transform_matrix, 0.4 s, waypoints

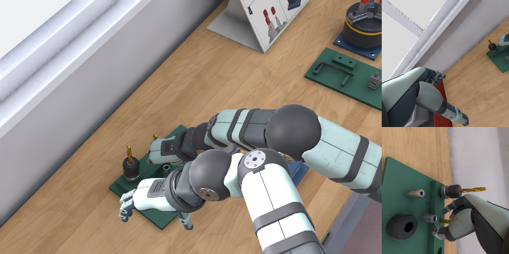R 628 -308 64, 12 -39 -91, 96 29 0, 21, tips 12 16 105, 13 62 105, 5 37 63, -8 34 56. L 509 -18 347, 0 0 -100, -100 0 0, 81, tips 13 10 103, 18 -89 104, 3 -89 105, -11 -90 102. Base. Camera 258 470 1229, 23 -59 -77, -94 -35 -1
right matrix: -0.269 0.956 0.119 0.628 0.874 0.294 -0.386 -0.308 -0.404 0.000 -0.915 0.064; gripper: 0.021; thumb: 0.012 0.016 0.105; index: 0.013 0.062 0.105; middle: 0.005 0.037 0.063; ring: -0.008 0.034 0.056
left matrix: 0.000 -1.000 -0.001 0.509 -1.000 0.000 0.002 -0.018 -0.002 0.001 -1.000 0.347; gripper: 0.081; thumb: 0.013 0.010 0.103; index: 0.018 -0.089 0.104; middle: 0.003 -0.089 0.105; ring: -0.011 -0.090 0.102
base: 0.000 0.000 0.000

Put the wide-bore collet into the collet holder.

right matrix: -0.270 0.956 0.119 0.627 0.874 0.295 -0.386 -0.309 -0.404 0.000 -0.915 0.043; index: 0.013 0.062 0.106; middle: 0.005 0.037 0.062; ring: -0.008 0.034 0.055
